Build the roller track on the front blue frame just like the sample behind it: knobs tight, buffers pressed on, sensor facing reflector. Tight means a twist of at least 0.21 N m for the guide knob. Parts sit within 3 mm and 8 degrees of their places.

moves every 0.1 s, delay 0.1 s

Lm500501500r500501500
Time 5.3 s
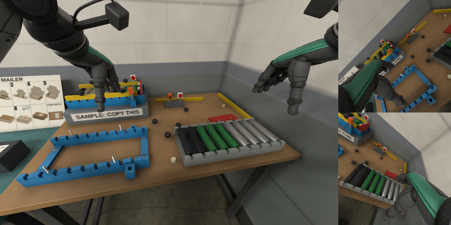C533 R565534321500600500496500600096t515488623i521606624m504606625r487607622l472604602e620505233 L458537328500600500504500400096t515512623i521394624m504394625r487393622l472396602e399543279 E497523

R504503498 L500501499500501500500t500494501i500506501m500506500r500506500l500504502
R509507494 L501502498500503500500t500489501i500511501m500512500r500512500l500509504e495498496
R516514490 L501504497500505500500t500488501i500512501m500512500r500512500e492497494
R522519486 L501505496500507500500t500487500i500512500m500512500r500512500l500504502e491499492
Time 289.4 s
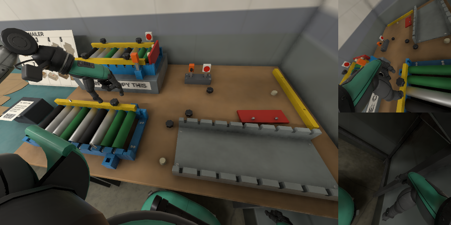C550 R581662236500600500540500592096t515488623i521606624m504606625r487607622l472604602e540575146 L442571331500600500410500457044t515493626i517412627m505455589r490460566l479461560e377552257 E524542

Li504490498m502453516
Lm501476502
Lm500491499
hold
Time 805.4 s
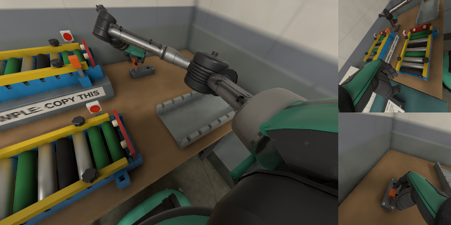C550 R464577394480591537586498551012t515528625i515566626m506544574r490540566l479539560e528545326 L384546232500600500477500403024t515473624i521434625m504434625r487433622l472431610e407536142 E468542

Rt500504498i500494498l500500499
Rt501513496i502486495m500500498r500500498l500500498
Rt502521492i504479491m500500497r500500497l501500497
Rt503524492i504478492m500500497r500500497
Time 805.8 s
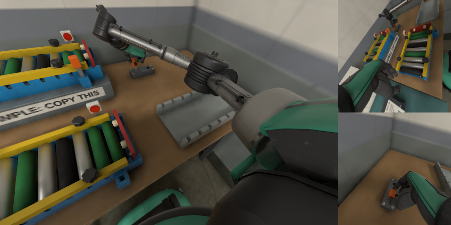C550 R464577394480591537586498551010t515528624i515563626m506544574r490540566l478539559e528545326 L384546232500600500477500403024t515473624i521434625m504434625r487433622l472431610e407536142 E468542

Rm500500497r500500497l501501497
Rm500500497r500500497
Ri503478491m500500497r500500497l500500498
Rm500500497r500500497l500500498
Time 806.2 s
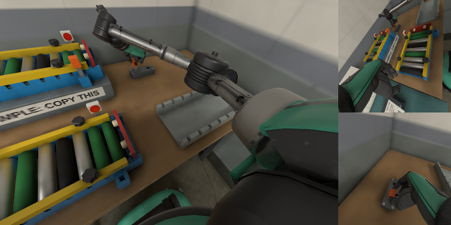C550 R464577394480591537586498551009t515529624i516562626m507544570r490540562l479540555e528545326 L384546232500600500477500403024t515473624i521434625m504434625r487433622l472431610e407536142 E468542

hold
Rm500500497r500501497l500501498
hold
Rm500500497l500501498
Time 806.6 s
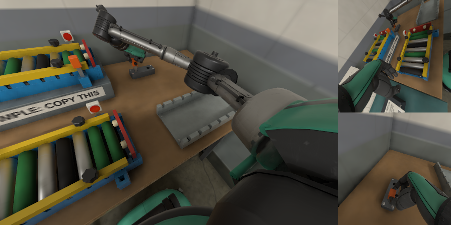C550 R464577394480591537586498551009t515529624i515562625m507544566r490541558l479540553e528545326 L384546232500600500477500403024t515473624i521434625m504434625r487433622l472431610e407536142 E468542

Rr499501499
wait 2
Rm500501499r500501499l500501499
R500498500
R500497501
R501496501
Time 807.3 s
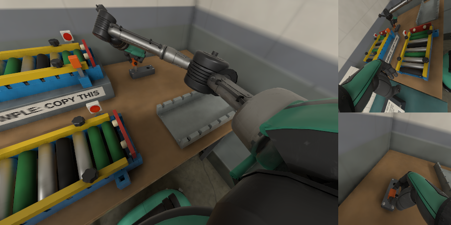C550 R464577394480591537586498551009t515529624i515562625m507545563r490542556l478542551e528545326 L384546232500600500477500403024t515473624i521434625m504434625r487433622l472431610e407536142 E468542

R501495500
R500494500
R500494500
R500495500
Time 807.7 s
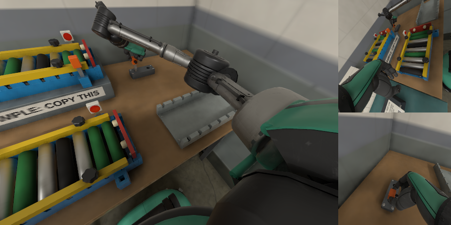C550 R464574394480591537586498551009t515529624i515562625m507545563r490542556l478542551e528544326 L384546232500600500477500403024t515473624i521434625m504434625r487433622l472431610e407536142 E468542

R500495500
R500495500
R501494499
R500494499
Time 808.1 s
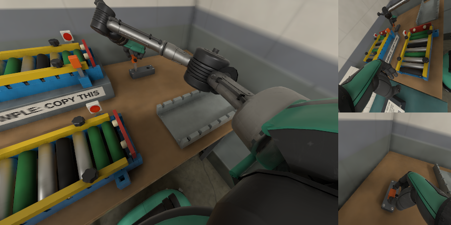C550 R464573394480591537586498551009t515529624i515562625m507545563r490542556l478542551e528543326 L384546232500600500477500403024t515473624i521434625m504434625r487433622l472431610e407536142 E468542

R500494500
R500495500
R500494500
R500494500
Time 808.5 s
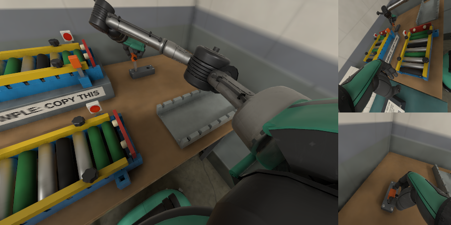C550 R464570394480591537586498551009t515529624i515562625m507545563r490542556l478542551e528543326 L384546232500600500477500403024t515473624i521434625m504434625r487433622l472431610e407536142 E468542

R500494500
R500495499
R500495499
R500495500
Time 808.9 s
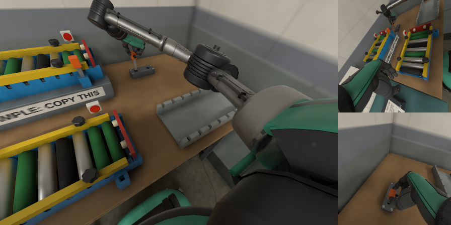C550 R464568394480591537586498551009t515529624i515562625m507545563r490542556l478542551e527542326 L384546232500600500477500403024t515473624i521434625m504434625r487433622l472431610e407536142 E468542

R500495500
R500495500e499494500
R500495500e499494500
R501495500e499496500
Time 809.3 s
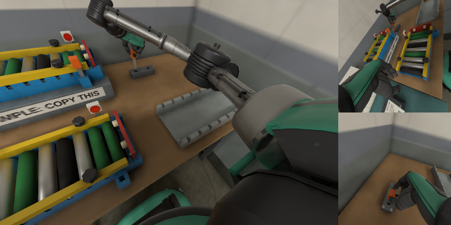C550 R464566394480591537586498551009t515529624i515562625m507545563r490542556l478542551e527541327 L384546232500600500477500403024t515473624i521434625m504434625r487433622l472431610e407537142 E468542

R500497500e499499500
R500497500e499498501
R500498500
hold
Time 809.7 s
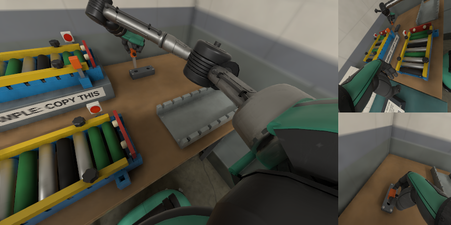C550 R464565394480591537586498551009t515529624i515562625m507545563r490542556l478542551e527539327 L384546232500600500477500403024t515473624i521434625m504434625r487433622l472431610e407536142 E468542

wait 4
R500500500
hold
hold
R503496496
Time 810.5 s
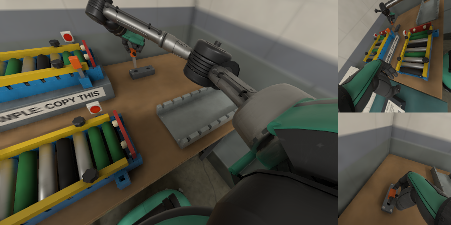C550 R464565394480591537586498551009t515529624i515562625m507545563r490542556l478542551e527539327 L384546232500600500477500403024t515473624i521434625m504434625r487433622l472431610e407536142 E468542

R505493493
R505492493500496500500
R504494493500492500500
R506494492500488500500
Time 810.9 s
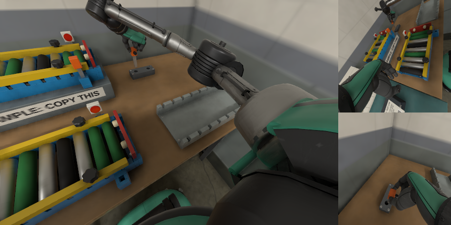C550 R466563392478590537584498555009t515529624i515562625m507545563r490542556l478542551e530539328 L384546232500600500477500403024t515473624i521434625m504434625r487433622l472431610e407536143 E468542

R507494490500484500500
R508494488500483500500
R508495486499483500500
R507495486499483500500
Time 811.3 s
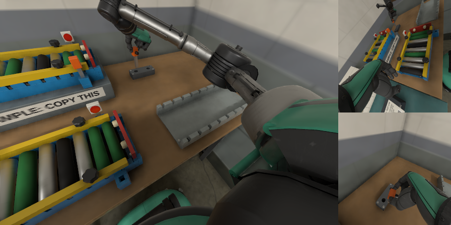C550 R468560387471590531569498572009t515529624i515562625m507545563r490542556l478542551e542541329 L384546232500600500477500403024t515473624i521434625m504434625r487433622l472431610e407536142 E468542

R507496487500483500500
R506497489500483500500e528499499
R506496490499483500500
R506496490499483501500
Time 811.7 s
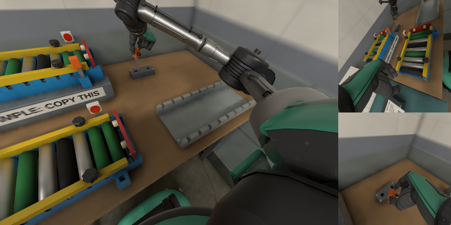C550 R471559381464591522548498588009t515529624i515562625m507545563r490542556l478542551e554542329 L384546232500600500477500403024t515473624i521434625m504434625r487433622l472431610e407536142 E468542

R506496489500483501500
R506496488500483500500
R506496488499483500500
R506496487499484501500
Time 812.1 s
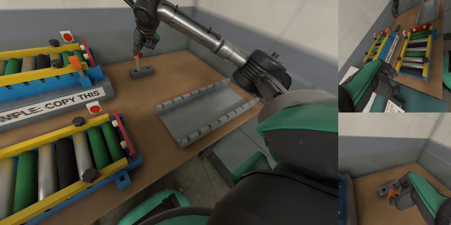C550 R473557375459591512524498597009t515529624i515562625m507545563r490542556l478542551e565542327 L384546232500600500477500403024t515473624i521434625m504434625r487433622l472431610e407536142 E468542

R505497487499484500500
R504497487500483500500
R504498487500483501500
R504498487499483501500
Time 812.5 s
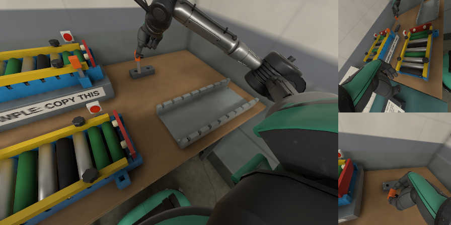C550 R475556369457590501499499600009t515529624i515562625m507545563r490542556l478542551e573542325 L384546232500600500477500403024t515473624i521434625m504434625r487433622l472431610e407536142 E468542

R504498487499483500500
R504498486500483500500e515495494
R503498485500483500500
R503498484500483500500
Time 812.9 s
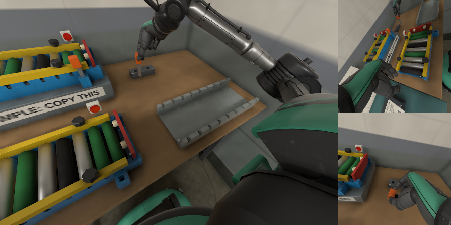C550 R477555363459590490474499597009t515529624i515562625m507545563r490542556l478542551e580541322 L384546232500600500477500403024t515473624i521434625m504434625r487433622l472431610e407536142 E468542

R504498483500483500500
R504499482500483500500
R504499482499483500500
R504499482499483500500
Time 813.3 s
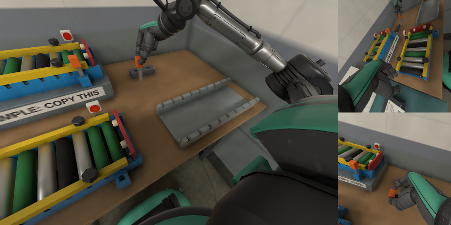C550 R478555355463591480450499587009t515529624i515562625m507545563r490542556l478542551e585540319 L384546232500600500477500403024t515473624i521434625m504434625r487433622l472431610e407536143 E468542

R504499482500483500500
R503499481500483500500
R503499481499483500500
R502499482499483500500
